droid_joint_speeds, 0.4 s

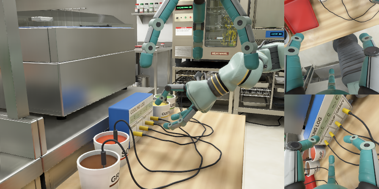R joints 73 50 -84 122 52 -98 -65, 599 -258 93, 81 -13 -57, -57 9 -82, 69, tips 0 -43 147, 37 21 147, -37 21 147. L joints 119 14 -97 75 -104 119 -69, 519 44 288, 0 0 -100, 0 -100 0, 142, tips 0 82 147, 71 -41 147, -71 -41 147. Torso joints 306. Camera 514 453 328, 21 -95 -24, -98 -22 -1

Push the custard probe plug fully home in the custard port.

[0.21, 0.06, 0.07, 0.15, 0.50, -0.16, -0.04, 0.37, 0.000, -0.023, 0.000, 0.019, 0.010, 0.000, -0.017, 0.011, 0.000, 0.00, 0.00, 0.00, 0.00, 0.00, 0.00, 0.00, 0.00, 0.000, 0.000, 0.000, 0.000, 0.000, 0.000, 0.000, 0.000, 0.000, 0.000]
